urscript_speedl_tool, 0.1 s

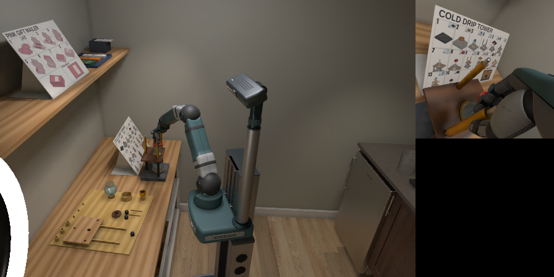R -284 965 1739, 0 100 1, -50 -1 87, 9, tips 16 33 124, 23 58 125, 6 57 125. Base. Camera 1252, 2 47 88, 100 -4 0

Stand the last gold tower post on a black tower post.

speedl(in_tool([-0.009, 0.013, 0.024, 0.00, 0.00, 0.00]), a=5)
rq_move(255)
set_thumb([0.000, 0.000, 0.000])
set_index([0.000, 0.000, 0.000])
set_middle([0.000, 0.000, 0.000])
set_base([0.000, 0.000, 0.00])
